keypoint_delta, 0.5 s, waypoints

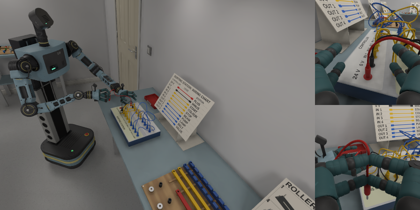R -284 680 1044, 96 7 26, 26 0 -97, 0, tips 19 -4 109, 19 7 110, -19 6 108, -19 -7 108. L -151 758 1114, 70 7 -71, -71 0 -70, 81, tips 19 48 131, 19 -49 130, -19 -49 130, -19 49 130. Base. Camera 862, 5 58 81, 100 -9 0

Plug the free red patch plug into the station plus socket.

R426448453501500501501500501t500510491i500484485m500487488r500513488 L465482535496499498502499504t500503501i500499501m500499501r500501501 B500500500
